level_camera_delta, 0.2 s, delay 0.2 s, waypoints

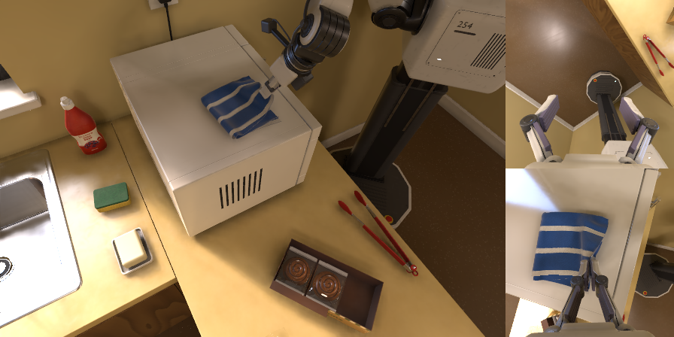R 55 510 557, -38 88 28, 69 7 72, 3. L 768 444 275, 0 100 0, -96 0 27, 96. Camera 844, 3 84 55, 100 -4 0

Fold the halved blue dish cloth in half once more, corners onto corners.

R498493497500499500499 L500500500500500500500
